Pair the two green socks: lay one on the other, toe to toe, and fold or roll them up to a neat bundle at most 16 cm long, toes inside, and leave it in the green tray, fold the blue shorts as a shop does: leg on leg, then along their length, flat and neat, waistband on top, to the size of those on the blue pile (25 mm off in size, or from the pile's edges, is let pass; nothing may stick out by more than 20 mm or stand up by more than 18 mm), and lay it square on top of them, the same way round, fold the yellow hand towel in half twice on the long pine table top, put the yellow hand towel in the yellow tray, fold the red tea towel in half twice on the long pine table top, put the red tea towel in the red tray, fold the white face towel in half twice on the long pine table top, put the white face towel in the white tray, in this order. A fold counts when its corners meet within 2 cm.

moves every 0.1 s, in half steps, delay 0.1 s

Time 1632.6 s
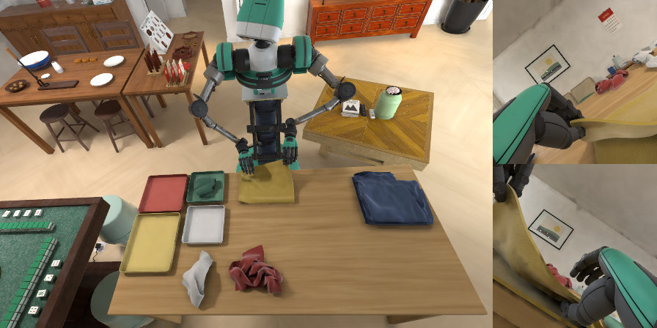C552 R483765446517548414509413452040t515519624i521574625m504575625r488575621l473577609e415704514 L530748446489572432511569571000t515464625i523450626m503449625r488453622l472451609e614703524

R474500499498500501500
R472500500e480502516
R473500502497500499500e479504518
R472500504
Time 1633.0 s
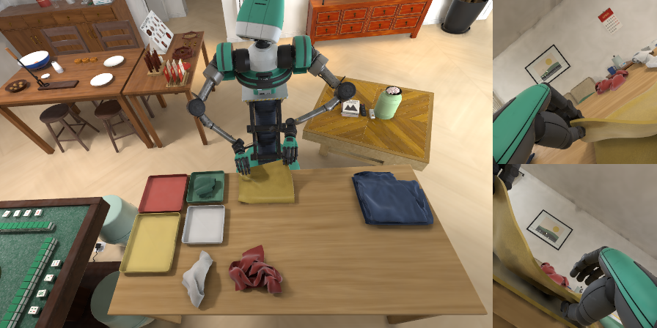C552 R477765445517548414509412453040t515519624i521574625m504575625r488575621l473577609e412703516 L530748446489572432511569571000t515464625i523450626m503449625r488453622l472451609e614703524

R474498505
R478498504
R482500504
R486500503
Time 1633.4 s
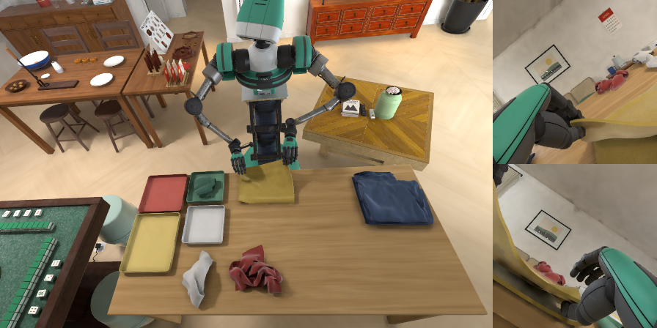C552 R472765446517547414509412454040t515519624i521574625m504575625r488575621l473577609e408702519 L530748446489572431511569571000t515464625i523450626m503449625r488453622l472451609e615703524

R493500503
hold
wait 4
R501500502
R504500505
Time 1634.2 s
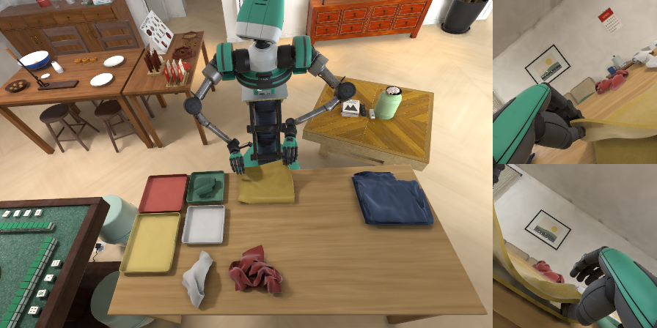C552 R471765447517547414509412454040t515519624i521574625m504575625r488575621l473577609e407702520 L530748446489572432511569571000t515464625i523450626m503449625r488453622l472451609e615703524

R507498506
R507498506
R507498508
R507500508
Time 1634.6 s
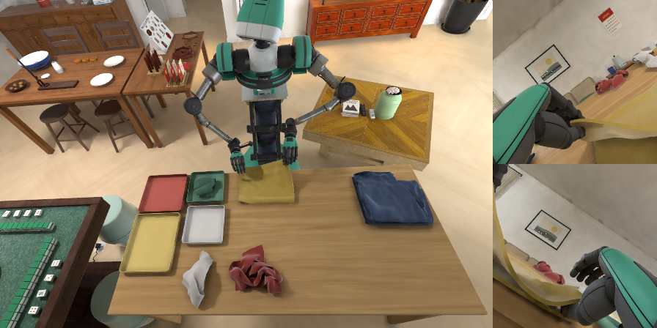C552 R472765448517547414509412454040t515519624i521574625m504575625r488575621l473577609e407702520 L530748446489572432511569571000t515464625i523450626m503449625r488453622l472451609e615703524

R507498506
hold
R503498501
hold
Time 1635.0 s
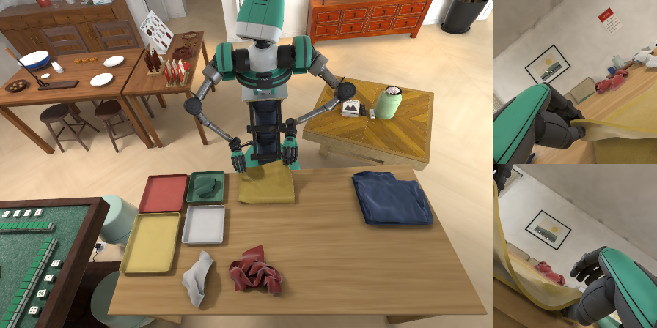C552 R473765449517547414509412454040t515519624i521574625m504575625r488575621l473577609e408702520 L530748446489572432511569571000t515464625i523450626m503449625r488453622l472451609e615703524

R501500502
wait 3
Rt500501500i500498500m500497500r500498500l500497500
Rt500504500i500495500m500495500r500496500l500494500
Ri500495500m500495500r500496500l500494500
Rt500504500i500495500m500495500r500496500l500494500
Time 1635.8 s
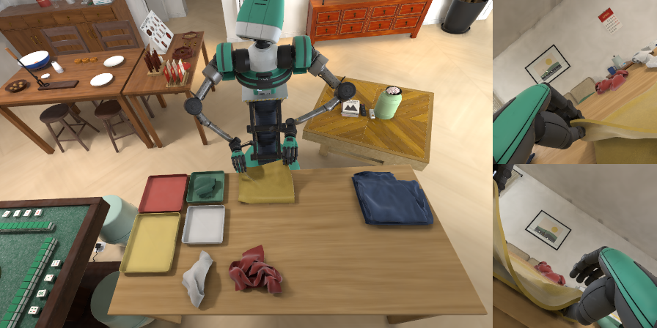C552 R473765449517547414509412454035t515521624i521571625m504571625r488573621l472573609e408703520 L530748446489572432511569571000t515464625i523450626m503449625r488453622l472451609e615703524

Rt500504500i500495500m500495500r500496500l500495500
Ri500495500m500495500r500496500l500495500
Rt500504500i500495500m500495500r500496500l500495500
Rt500504500i500495500m500495500r500496500l500496500
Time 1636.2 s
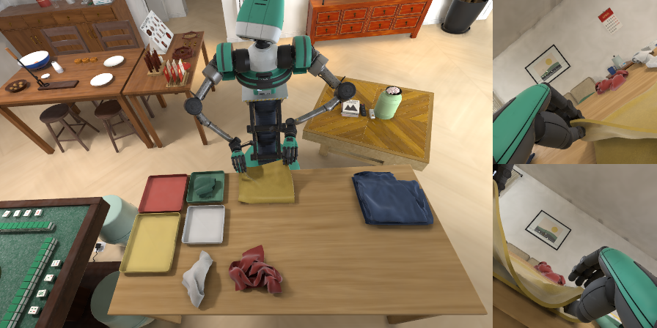C552 R473765449517547414509412454025t515525624i521565625m504565626r488568621l472567609e408703520 L530748446489572432511569571000t515464625i523450626m503449625r488453622l472451609e615703524

Rt500504500i500495500m500495500r500496500l500496500
Rt500504500i500495500m500495500r500496500l500496500
R501500502t500504500i500494500m500494500r500496500l500496500
R499500503t500504500i500494500m500494500r500496500l500496500
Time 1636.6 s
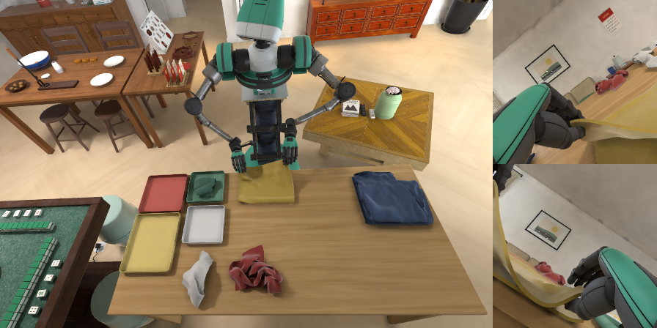C552 R473765449517547414509412454015t515530624i521560626m504559626r488563621l472562609e408703520 L530748446489572432511569571000t515464625i523450626m503449625r488453622l472451609e615703524

R500502504t500504500i500494500m500494500r500496500l500496500
R500502506t500504500i500494500m500494500r500496500l500496500
R500502506t500504500i500494499m500494499r500496500l500496500
R498502507t500505500i500493498m500494499r500496500l500496500
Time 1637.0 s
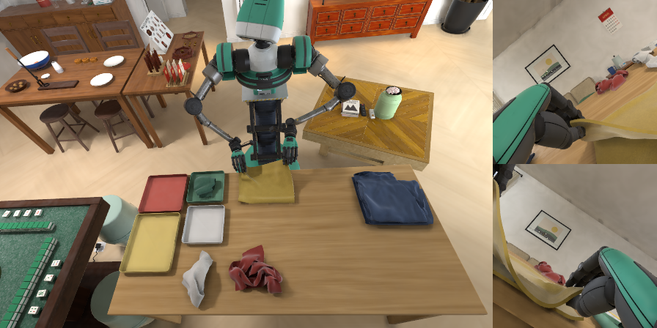C552 R473765450517547414509412454003t515534624i521553626m504552626r488558621l472557609e408703520 L530748446489572432511569571000t515464625i523450626m503449625r488453622l472451609e615703524

R498502507t500505500r500496500l500496500
R498502507t500506500r500496500l501495500
R500502506t500505498i500498499m500499499r500494500l501495500
R500502504t501513496i499493498m500496498r500493500
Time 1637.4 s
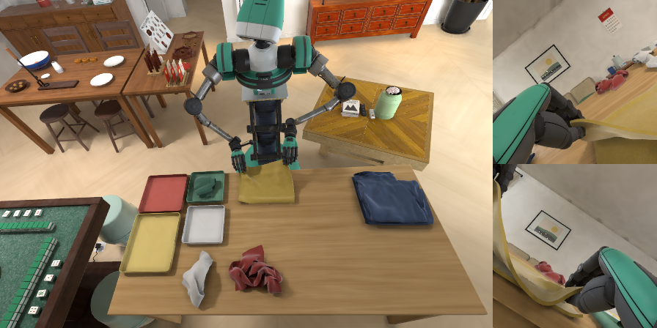C552 R473766452517547414509412454000t515535626i521551626m504549626r488553621l472552609e407703521 L530748446489572432511569571000t515464625i523450626m503449625r488453622l472451609e615703524

Rt502521492i499488496m500494497
Rt502524491i498487495m500493497
hold
hold
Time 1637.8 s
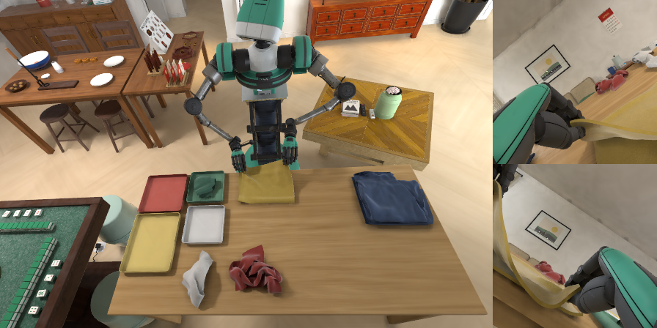C552 R473766452517547414509412454000t515537625i520551626m503547625r488547621l473549609e407703521 L530748446489572432511569571000t515464625i523450626m503449625r488453622l472451609e615703524

Ri500487495
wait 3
R500496500 L500500500
R499494498503500501500
R499490496504500500500 L501504502498500501500
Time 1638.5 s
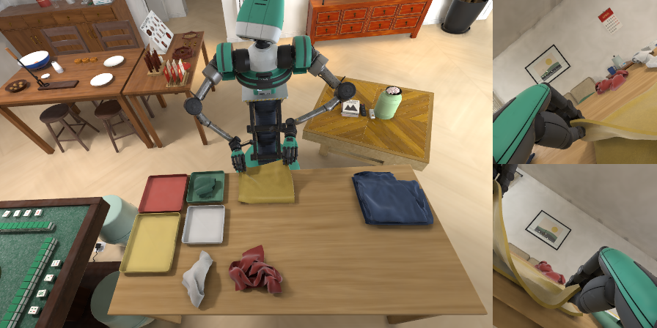C552 R473766452517547414509412454000t514537625i520550626m503547625r488547621l473549609e407703521 L530748446489572431511569571000t515464625i523450626m503449625r488453622l472451609e614703524

R500486494507502502500 L503506501
R499480492509502501500 L503508501
R498476490511502502500e486474497 L503506501498500501500
R498476490511502502500e486472497 L503508501
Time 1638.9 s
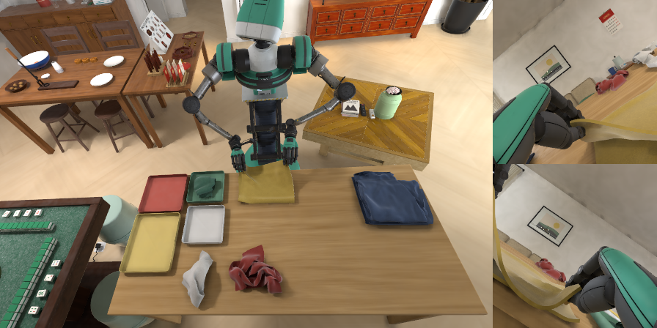C552 R473763451516552416509414449000t514537625i520550626m503547625r488547621l473549609e405700521 L530749446489571431511570571000t515464625i523450626m503449625r488453622l472451609e614704525

R498476490511502502500 L504510500498500501500
R498476490511502502500 L503508501
R498476490511502502500 L503508501498500501500
R499478492510502503500 L502506499
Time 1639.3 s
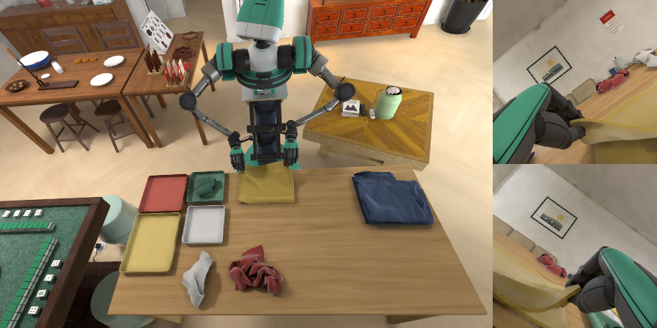C552 R472759449514559420510419442000t514537625i520550626m503547625r488547621l473549609e402695521 L531751446489570430511571570000t515464625i523450626m503449625r488453622l472451609e614705525

R500482494507500502500 L502506499
R499488496504500500500 L500504500498500501500e498496494
R499492496504500500500 Le498496494
R499496498
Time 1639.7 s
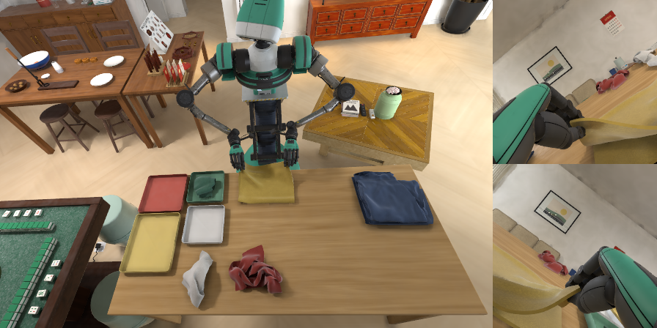C552 R472755447513563424510423437000t514537625i520550626m503547625r488547621l473549609e400692522 L531752446489570429511572569000t515464625i523450626m503449625r488453622l472451609e614705525

hold
hold
R499494498 L501496497
R498488494 L502490495
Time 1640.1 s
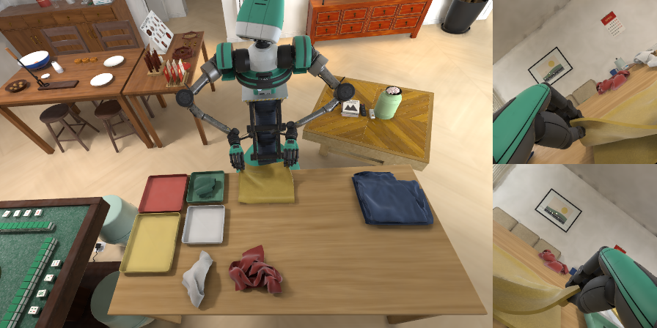C552 R472755447513565425510424436000t514537625i520550626m503547625r488547621l473549609e399691522 L531752446489569429510572569000t515464625i523450626m503449625r488453622l472451609e614705525

R498476488503500501500 L502480489
R498466484504500500500 L503472484502500499500
R497458475506500500500 L502462478
R496454472509502501500e490466497 L502458471504500499500
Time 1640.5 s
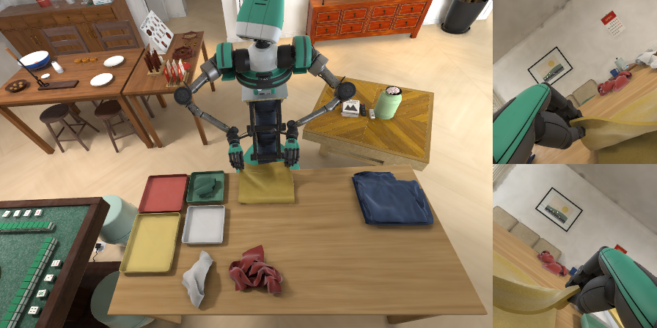C552 R471749444512566426511425435000t514537625i520550626m503547625r488547621l473549609e398689523 L531747443489570429511571569000t515464625i523450626m503449625r488453622l472451609e615703524

R496450465509502501500 L503458469
R497452463507500502500 L503456467504500499500
R499454462509498501500 L502458465506500500500
R496458461510500503500 L501462463506500500500e497474482
